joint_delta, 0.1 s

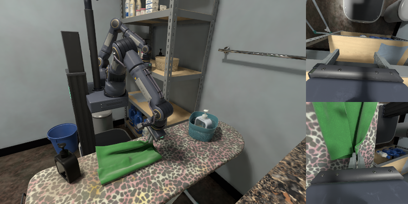R joints 102 41 25 79 -19 66 -76, 84 -619 717, -1 37 -93, -3 93 37, 4. L joints -44 37 -3 99 -16 58 51, 374 -48 892, 0 0 -100, 0 100 0, 110. Torso joints 429. Camera -237 -1126 1197, 50 77 -41, 85 -53 4

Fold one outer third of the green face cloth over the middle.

R474546496418477570456496
